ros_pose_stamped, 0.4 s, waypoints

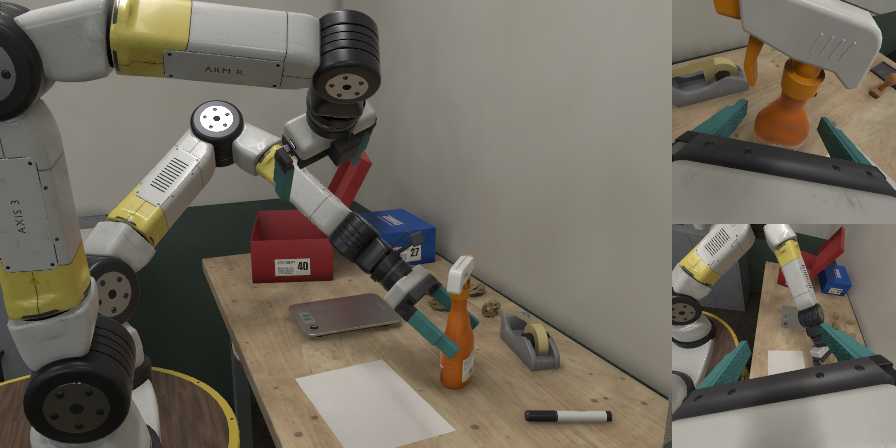R 422 -78 1316, 11 78 -62, 93 15 35, 110. L 695 -27 990, 55 -59 -59, -73 -69 0, 110. Camera 159 -941 1492, 31 91 -27, 95 -32 -2
right_pose: {position: {x: 0.4221, y: -0.0782, z: 1.3156}, orientation: {x: -0.527, y: -0.730, z: -0.384, w: 0.204}}
right_gripper: {position: 0.1100}
left_pose: {position: {x: 0.6950, y: -0.0268, z: 0.9895}, orientation: {x: 0.820, y: -0.353, z: 0.413, w: 0.179}}
left_gripper: {position: 0.1100}

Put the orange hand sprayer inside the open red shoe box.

right_pose: {position: {x: 0.4221, y: -0.0782, z: 1.3157}, orientation: {x: -0.527, y: -0.730, z: -0.384, w: 0.204}}
left_pose: {position: {x: 0.6955, y: -0.0281, z: 0.9892}, orientation: {x: 0.820, y: -0.352, z: 0.414, w: 0.179}}
left_gripper: {position: 0.0700}
